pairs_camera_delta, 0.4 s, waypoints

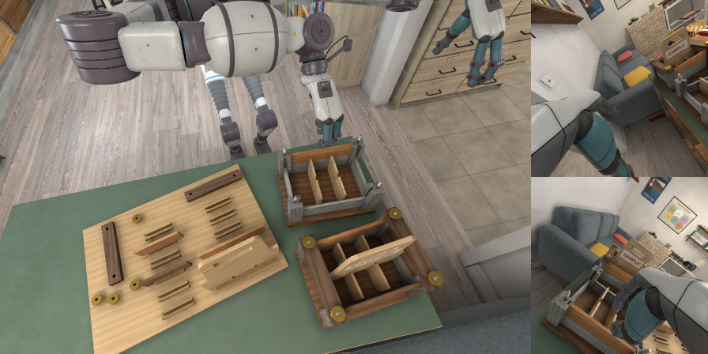R 163 -121 723, 5 55 83, 21 81 -55, 20, tips 21 38 153, 34 78 154, 9 78 154. L 512 -304 684, 8 50 86, -34 -80 49, 119, tips 21 14 152, 30 -130 154, 6 -130 154. Camera 1523, -7 -50 -86

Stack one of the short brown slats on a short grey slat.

R: position x=-85 y=+14 z=-59 rotation rx=+0.8 ry=-1.0 rz=-2.0 thumb thumb_x=+0 thumb_y=+0 thumb_z=+0 index index_x=+0 index_y=+0 index_z=+0 middle middle_x=+0 middle_y=+0 middle_z=+0 | L: position x=+0 y=+0 z=+0
